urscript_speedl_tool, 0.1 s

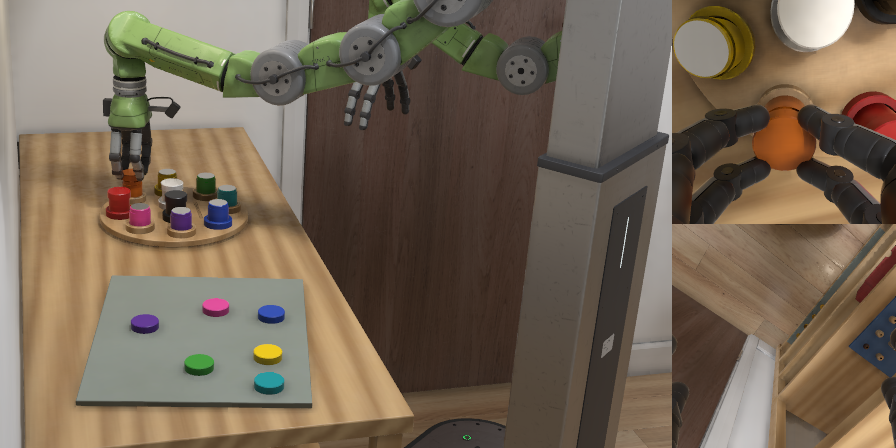R 117 662 2167, 0 100 0, -60 0 -80, 126, tips 18 -74 147, 18 74 147, -18 74 147, -18 -74 147. L -342 730 1955, 0 100 0, -8 0 -100, 16, tips 19 15 145, 18 -17 145, -18 -16 145, -18 17 145. Base. Camera 802, 2 39 92, 100 -5 0

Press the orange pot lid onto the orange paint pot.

speedl(in_tool([0.000, 0.000, 0.000, 0.00, 0.00, 0.00]), a=5) # right
rq_move(0) # right
set_thumb([0.000, 0.000, 0.000]) # right
set_index([0.000, 0.000, 0.000]) # right
set_middle([0.000, 0.000, 0.000]) # right
set_ring([0.000, 0.000, 0.000]) # right
speedl(in_tool([0.005, 0.005, 0.051, 0.00, 0.00, 0.00]), a=5) # left
rq_move(253) # left
set_thumb([0.000, 0.000, 0.000]) # left
set_index([0.000, 0.000, 0.000]) # left
set_middle([0.000, 0.000, 0.000]) # left
set_ring([0.000, 0.000, 0.000]) # left
set_base([0.000, 0.000, 0.00])
